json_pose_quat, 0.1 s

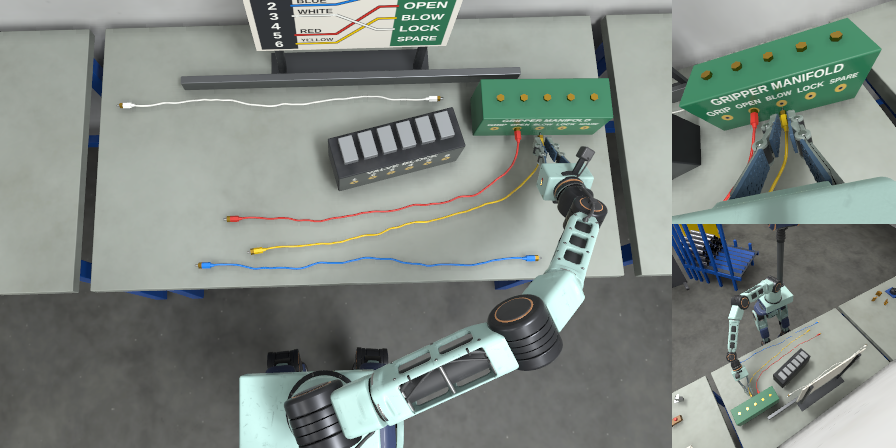R 593 -530 69, 76 -2 -65, -3 -100 0, 13. Base. Camera 153 -28 1352, 20 -1 -98, -3 -100 0
{"arm": {"position": [0.593, -0.530, 0.069], "rotation": [0.008, 0.907, -0.012, 0.421], "gripper": 0.013}, "base": [0.000, 0.000, 0.000]}

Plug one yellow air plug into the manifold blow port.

{"arm": {"position": [0.599, -0.530, 0.068], "rotation": [0.006, 0.909, -0.008, 0.418], "gripper": 0.000}}
